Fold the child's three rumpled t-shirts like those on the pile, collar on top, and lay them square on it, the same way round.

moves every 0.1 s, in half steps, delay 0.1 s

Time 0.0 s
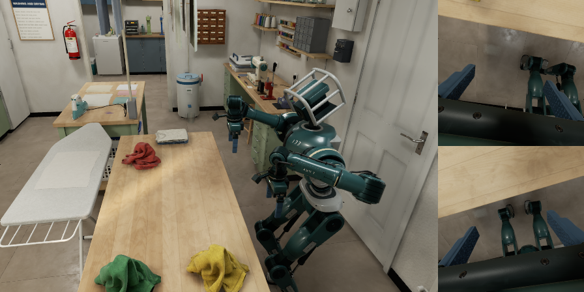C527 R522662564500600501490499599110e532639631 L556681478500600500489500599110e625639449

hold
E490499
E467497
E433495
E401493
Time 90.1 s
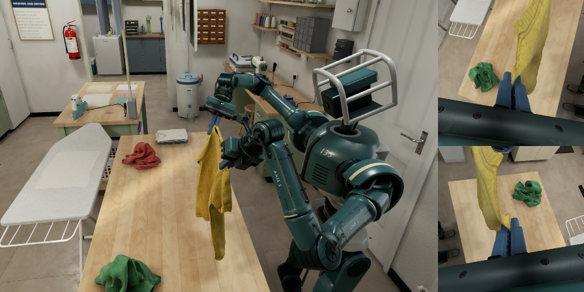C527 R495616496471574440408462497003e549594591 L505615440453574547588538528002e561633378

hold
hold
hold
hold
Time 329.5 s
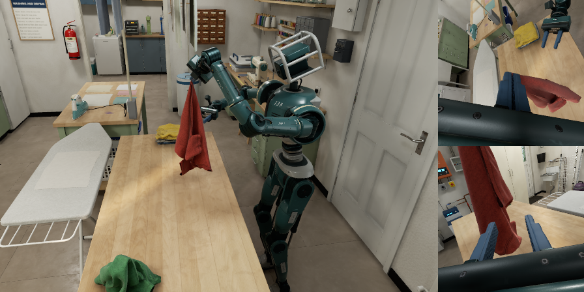C527 R478658630457508410410501544045e552648736 L474586579462559571570569480002e536611514

L500500498487522520500
L500500500487522520500
L500500500487522520500
L502500500487522520500
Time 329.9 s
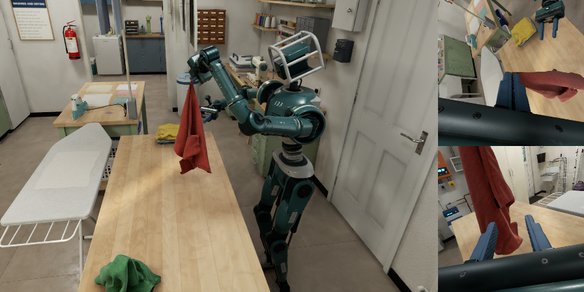C527 R478658630457508410410501544045e552648736 L474586579465561571555575463002e535611515

L502500498487522520500
L500500498487522520500
L498502498487522520500
L500500498489518516500
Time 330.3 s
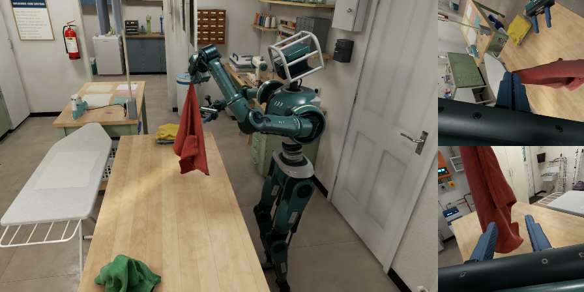C527 R478658630457508410410501544045e552648736 L474586579467563570536577448002e534610517

L500498500492514513500
L500498500494510509500
L500500500497506506500
hold
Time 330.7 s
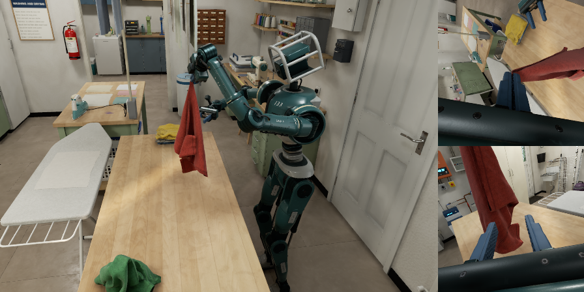C527 R478658630457508410410501544045e552648736 L474586579468564570524577440002e534609518

hold
hold
hold
hold
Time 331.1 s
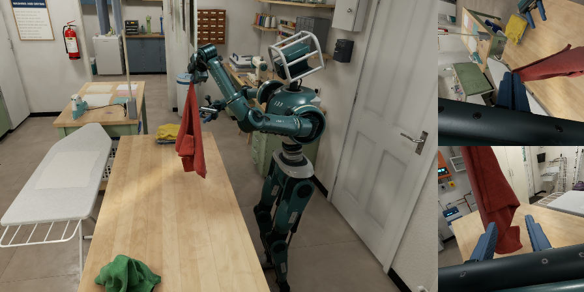C527 R478658630457508410410501544045e552648736 L474586579468564570524577440002e534609518

hold
hold
hold
hold
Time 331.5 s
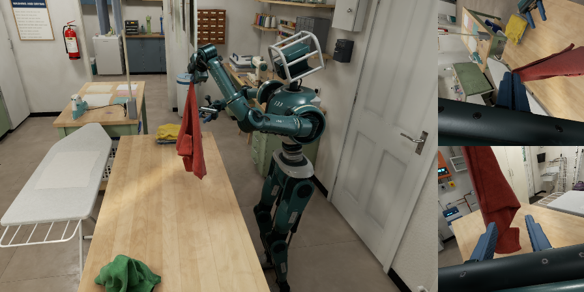C527 R478658630457508410410501544045e552648736 L474586579468564570524577440002e534609518

hold
hold
hold
hold
R498500498500500500491 L498500500
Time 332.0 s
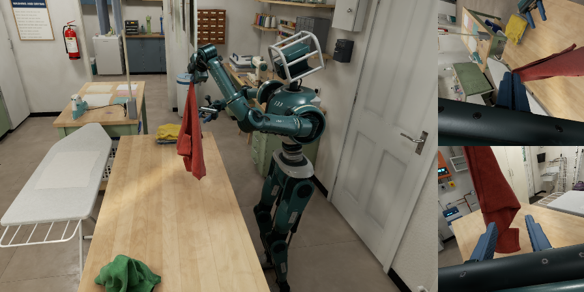C527 R478658630457508410410501544045e552648736 L474586579468564570524577440002e534609518

R497500495500502500500 L496500499500498498500
R494500489498504500500e493512495 L492500499503494496500
R492500485498506500500 L488500496505490495500e505494497
R489502478500508500500 L485500493506486491500
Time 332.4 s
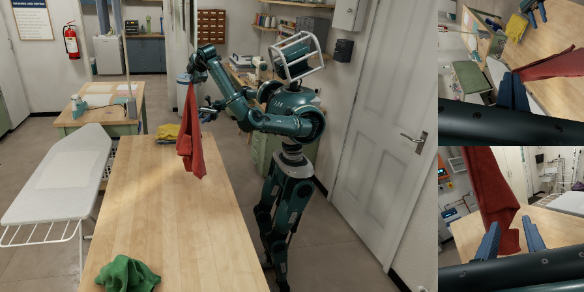C527 R477658629455507411411501545036e551649735 L473586579468564570527577442002e534609518

R486504471500510500500 L483498491508482489500
R485504469500510502500 L483498493508482489500
R485504469498512502500 L481500493508482489500
R486504471498512500500 L483500495508482489500
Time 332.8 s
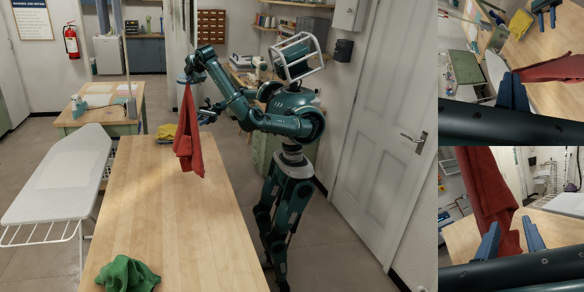C527 R474659623448507415414501552036e545649732 L469586577464563569540577450002e535608518

R486506473500510500500e462478484 L483500495508482489500
R484506473500510500500 L483500493508482489500
R482506471500512500500 L481498493508482489500
R484506471500512500500 L481498491508482489500
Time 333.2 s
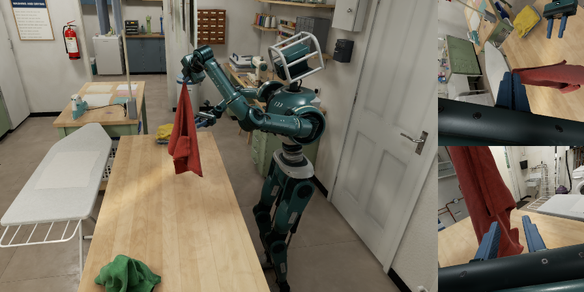C527 R471660616442506419419501558036e537645729 L465586576460562568552576461002e535608518

R484502473500512502500 L483498493508482489500
R484500473500510500500 L483500493508482489500
R485500469500510500500 L481500493508482487500
R483500467500512502500 L481500491508482487500
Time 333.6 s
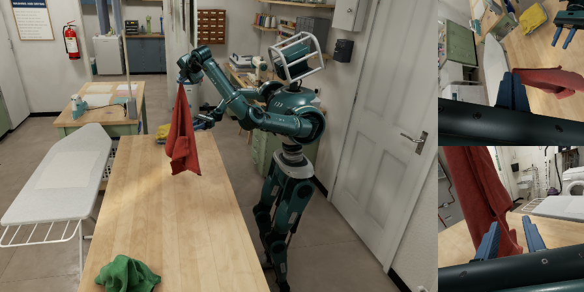C527 R467660609435505425425501566036e528645721 L461586574456562565564573474002e534606520

R483502467498512502500 L481500493508482489500
R485504467498510500500 L483500493508482489500
R489504470500510500500 L483500493508482489500
R488502476500510500500 L485500495506484491500
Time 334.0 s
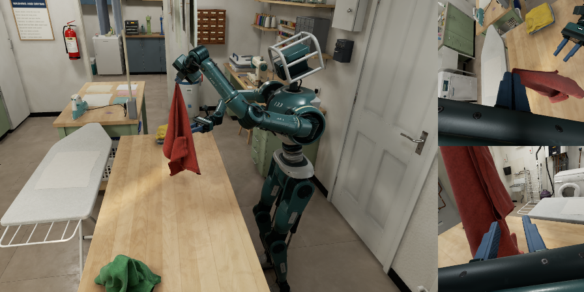C527 R464661603429504429429501571036e523647715 L457586572453562563572568486002e534606521

R489504482500508500500 L488502498505488493500
R492502489 L492500499503492494500
R495502495500502500500 L494500497503496496500
hold
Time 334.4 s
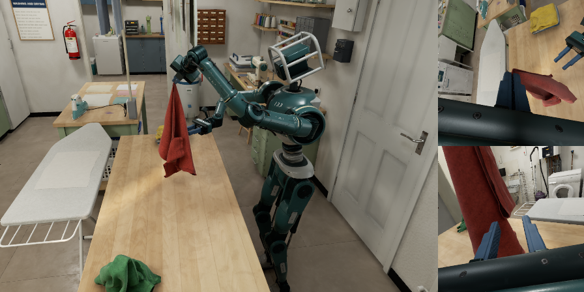C527 R462662600426504433433501574036e519648710 L455586571452562562576565494002e534605522

L500500500
R500500500
hold
hold
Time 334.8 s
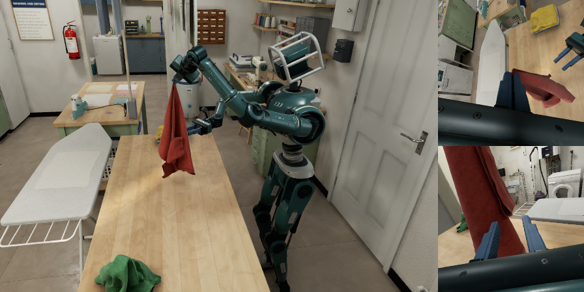C527 R462662600426504433433501574036e519648710 L455586571452562562576565494002e534605522

hold
hold
hold
hold
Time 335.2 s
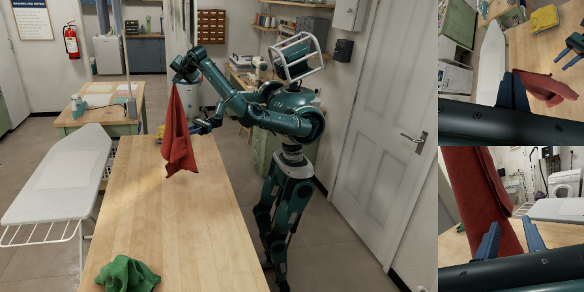C527 R462662600426504433433501574036e519648710 L455586571452562562576565494002e534605522

hold
hold
hold
hold
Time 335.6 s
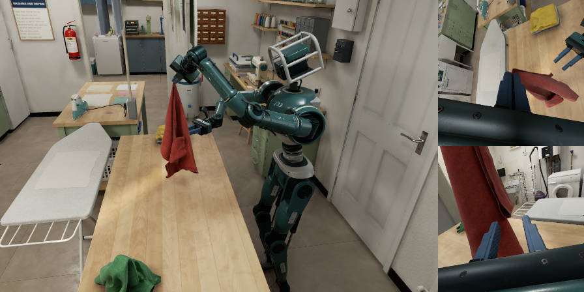C527 R462662600426504433433501574036e519648710 L455586571452562562576565494002e534605522

hold
hold
hold
hold
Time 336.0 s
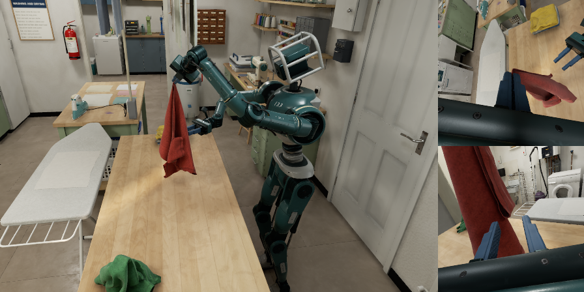C527 R462662600426504433433501574036e519648710 L455586571452562562576565494002e534605522

hold
hold
hold
hold
